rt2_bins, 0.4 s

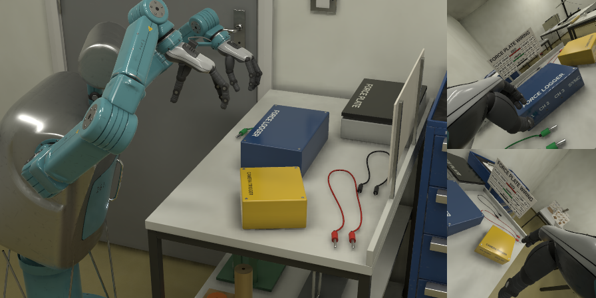R 493 -119 298, 0 0 -100, 100 0 0, 96, tips 15 -12 123, 21 106 124, 4 106 125. L 505 338 160, 19 -18 -96, -95 22 -23, 30, tips 15 -24 125, 21 -69 125, 4 -69 125. Base. Camera 902 -1639 929, -21 88 -43, 98 22 -2

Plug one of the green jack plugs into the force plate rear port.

0 128 128 128 128 128 128 0 128 128 128 128 128 128 128 128 128 139 133 103 121 118 118 177 128 128 128 128 128 128 128 128 128 128 128 128
